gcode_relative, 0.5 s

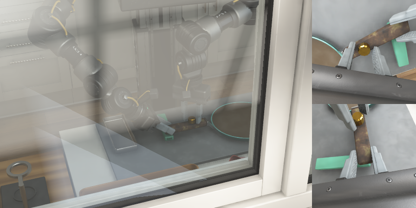R 537 -89 59, -9 76 -64, 99 13 0, 29. L 528 -11 79, 1 1 -100, -59 -81 -1, 36. Camera 1884 -330 1003, -84 13 -53, 17 98 -4

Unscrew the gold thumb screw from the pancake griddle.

T1 G91 G1 X0.0 Y0.0 Z0.0 A0.0 B0.0 C0.0 S0.5
T2 G91 G1 X0.3 Y-0.1 Z-0.2 A0.2 B0.0 C-33.3 S35.9
